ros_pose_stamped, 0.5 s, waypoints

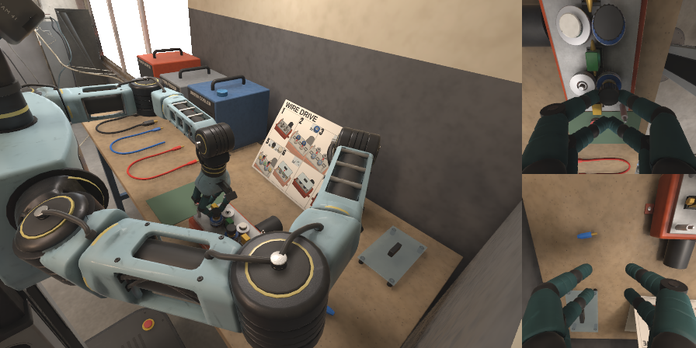R 498 -364 1001, 0 0 -100, -3 100 1, 40, tips 19 -28 131, 19 28 131, -19 28 131, -19 -28 131. L 365 -78 946, 0 14 -99, -100 2 0, 17, tips 19 16 130, 19 -17 130, -19 -6 126, -19 4 126. Base. Camera 92 -562 1456, 55 60 -58, 76 -65 6
right_pose: {position: {x: 0.4980, y: -0.3636, z: 1.0014}, orientation: {x: 0.016, y: -1.000, z: -0.002, w: 0.001}}
right_gripper: {position: 0.0402}
right_thumb: {thumb_x: 0.0187, thumb_y: -0.0282, thumb_z: 0.1310}
right_index: {index_x: 0.0186, index_y: 0.0282, index_z: 0.1313}
right_middle: {middle_x: -0.0186, middle_y: 0.0282, middle_z: 0.1310}
right_ring: {ring_x: -0.0186, ring_y: -0.0283, ring_z: 0.1315}
left_pose: {position: {x: 0.3655, y: -0.0783, z: 0.9456}, orientation: {x: -0.698, y: 0.713, z: 0.050, w: 0.047}}
left_gripper: {position: 0.0166}
left_thumb: {thumb_x: 0.0188, thumb_y: 0.0162, thumb_z: 0.1302}
left_index: {index_x: 0.0186, index_y: -0.0166, index_z: 0.1302}
left_middle: {middle_x: -0.0186, middle_y: -0.0058, middle_z: 0.1260}
left_ring: {ring_x: -0.0186, ring_y: 0.0042, ring_z: 0.1258}
base: {forward: 0.0000, left: 0.0000, turn_left: 0.000}

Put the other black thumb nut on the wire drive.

right_pose: {position: {x: 0.4983, y: -0.3640, z: 1.0014}, orientation: {x: 0.016, y: -1.000, z: -0.003, w: 0.001}}
right_thumb: {thumb_x: 0.0187, thumb_y: -0.0283, thumb_z: 0.1313}
right_index: {index_x: 0.0186, index_y: 0.0286, index_z: 0.1312}
right_middle: {middle_x: -0.0186, middle_y: 0.0283, middle_z: 0.1312}
right_ring: {ring_x: -0.0186, ring_y: -0.0284, ring_z: 0.1314}
left_pose: {position: {x: 0.3746, y: -0.0802, z: 0.9440}, orientation: {x: -0.503, y: 0.861, z: 0.037, w: 0.058}}
left_gripper: {position: 0.0017}
left_thumb: {thumb_x: 0.0188, thumb_y: -0.0074, thumb_z: 0.1194}
left_index: {index_x: 0.0196, index_y: 0.0214, index_z: 0.1052}
left_middle: {middle_x: -0.0186, middle_y: 0.0164, middle_z: 0.1103}
left_ring: {ring_x: -0.0186, ring_y: -0.0186, ring_z: 0.1106}
base: {forward: -0.0001, left: 0.0000, turn_left: 0.000}
